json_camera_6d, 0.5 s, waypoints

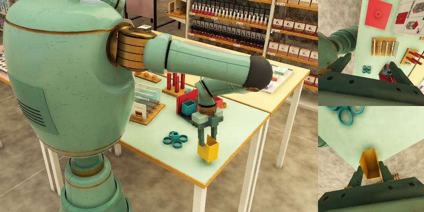R 183 129 1200, 7 91 41, 86 -27 44, 45. L -170 -214 1326, 0 86 52, 62 -41 67, 110. Base. Camera 831, 0 -85 -52
{"right": {"position": [0.183, 0.129, 1.200], "rotation": [-0.508, -0.322, 0.799, 0.858, -0.266, 0.439], "gripper": 0.045}, "left": {"position": [-0.170, -0.214, 1.326], "rotation": [-0.783, -0.319, 0.533, 0.621, -0.408, 0.669], "gripper": 0.110}, "base": [0.000, 0.000, 0.000]}

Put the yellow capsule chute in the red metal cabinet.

{"right": {"position": [0.180, 0.027, 1.232], "rotation": [-0.861, -0.137, 0.490, 0.495, -0.450, 0.743], "gripper": 0.035}, "left": {"position": [-0.170, -0.214, 1.326], "rotation": [-0.783, -0.319, 0.533, 0.621, -0.408, 0.669], "gripper": 0.110}, "base": [0.000, 0.000, 0.000]}
